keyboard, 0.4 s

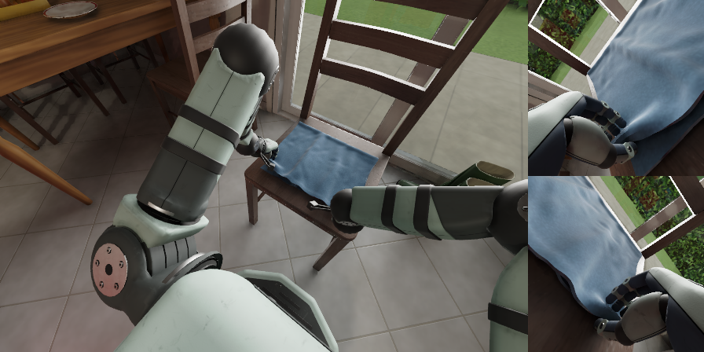R 245 577 284, 8 99 11, 57 -14 81, 21, tips 13 21 104, 18 55 105, 3 55 105, -10 55 102. L 22 574 474, 3 100 4, -58 5 -81, 20, tips 13 -22 105, 18 -55 105, 4 -55 105, -10 -55 102. Camera 1050, 0 82 57, 100 0 0

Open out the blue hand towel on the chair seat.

R> d3 r3 w5 k5 j4 x13 thumb 0 4 0 index 0 -6 0 middle 0 -6 0 ring 0 -7 0 L> d3 r3 w6 k6 j4 x13 thumb 0 -5 0 index 0 6 0 middle 0 6 0 ring 0 6 0
